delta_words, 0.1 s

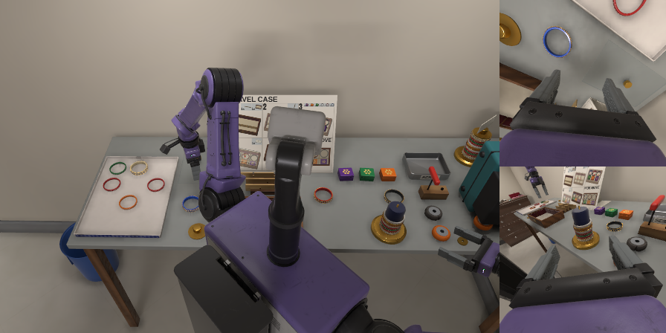R 576 981 641, -69 21 69, 71 0 71, 94. L -221 984 968, 1 100 0, -30 0 95, 81. Base. Camera 1858, -2 71 70, 100 2 0

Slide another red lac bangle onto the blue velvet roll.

R right 0 L left 68 down 8 away 9 ccw 11 tipleft 1 B500500500
